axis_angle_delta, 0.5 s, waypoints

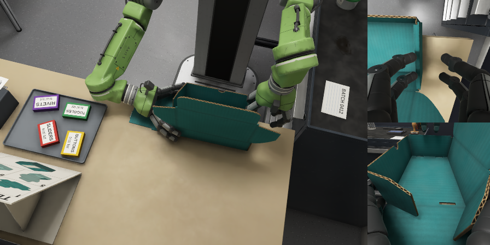R 513 -42 26, -6 96 -26, 100 8 5, 126, tips 19 -85 141, 18 84 140, -18 85 140, -18 -85 140. L 501 187 96, 0 0 -100, -5 100 0, 38, tips 18 27 146, 18 -27 147, -18 -27 147, -18 26 146. Base. Camera 965 71 841, -45 -11 -88, -27 96 2

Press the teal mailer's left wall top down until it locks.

right position: 0.0 -0.1 0.0; rotation: 0.10 0.11 -0.99 0.3; thumb: -0.1 0.3 0.1; index: 0.0 -0.1 0.2; middle: 0.0 -0.1 0.0; ring: 0.0 0.0 0.0
left position: 0.1 0.3 -1.8; rotation: 0.75 -0.65 0.09 0.6; gripper: 3.8; thumb: 0.0 0.0 0.0; index: 0.0 0.0 0.0; middle: 0.0 0.0 0.0; ring: 0.0 0.0 0.0
base: 0.0 0.0 0.0
